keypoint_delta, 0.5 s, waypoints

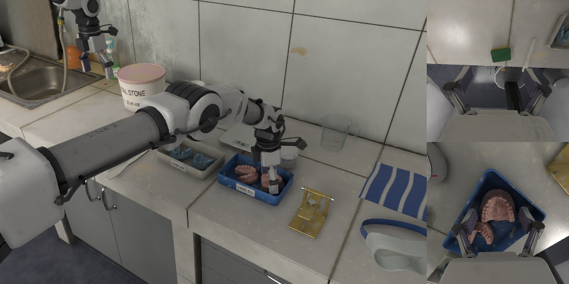R 167 650 765, 12 99 2, 12 1 -99, 83. L -376 428 1039, 0 100 0, 84 0 -54, 96. Camera 676, 0 55 83, 100 0 0

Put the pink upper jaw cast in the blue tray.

R480392470499500514502500487 L499500500501499499501499499
